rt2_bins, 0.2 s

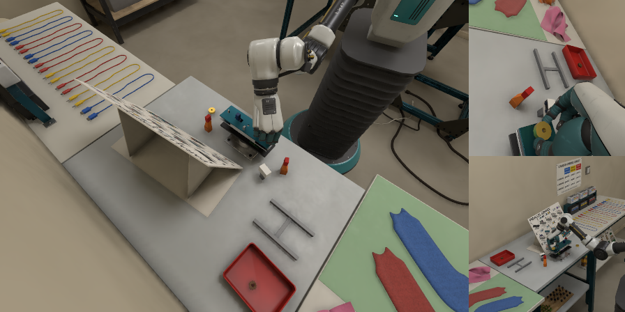R 664 -259 111, -5 4 -100, 85 53 -2, 9, tips 15 29 124, 15 64 125, 6 43 72, -10 40 64, -21 39 58. Base. Camera 1043 -207 630, -46 -20 -87, -43 90 2

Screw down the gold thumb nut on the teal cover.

0 128 129 128 123 130 44 255 128 129 127 128 127 128 128 128 127 128 128 127 128 128 127 128 128 128
